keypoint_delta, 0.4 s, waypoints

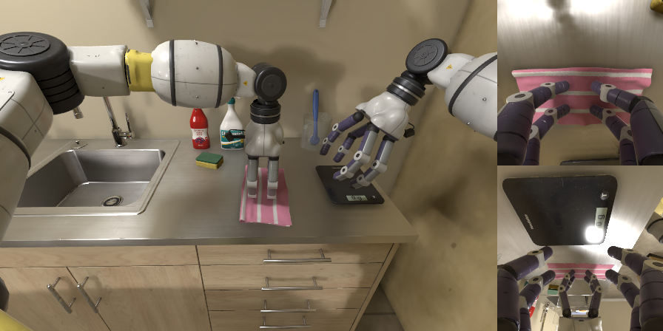R 285 386 614, -48 88 0, 0 0 -100, 119, tips 30 -72 235, 29 73 235, -29 72 235, -29 -72 235. L 46 473 617, 0 100 0, 7 0 100, 45, tips 30 35 235, 29 -35 235, -29 -35 235, -29 35 235. Camera 1408, 0 54 84, 100 0 0

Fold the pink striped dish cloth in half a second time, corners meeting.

R500500500500500496500500505t500500500i500500501m500500500r500500500 L500504500i500500500m500501500r500500500
